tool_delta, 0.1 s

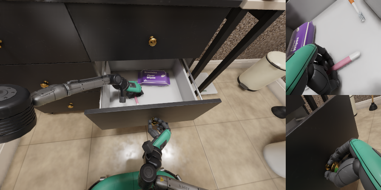R 91 492 148, -24 51 83, 96 0 28, 18, tips 16 24 124, 21 51 124, 3 62 125, -12 54 121, -28 57 109. L -6 595 329, 0 100 0, -95 0 -32, 2, tips 18 -34 106, 19 -58 107, 7 -44 69, -9 -40 61, -21 -39 55. Base. Head -8 30. Camera 974, 6 86 50, 100 -7 0

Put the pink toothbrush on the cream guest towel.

R499502499500499500485t497531488i500498500m500489494r501497499l500500500 L500500498500500500498t500497498i501505498m500500498r500500498l501500499 B500500500
